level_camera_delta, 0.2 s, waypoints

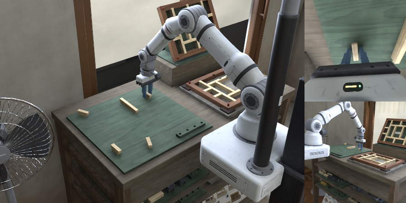R -12 968 1562, 0 100 0, -74 0 -67, 26. Camera 996, 1 54 84, 100 -1 0

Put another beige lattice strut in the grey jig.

R500499500500500500474
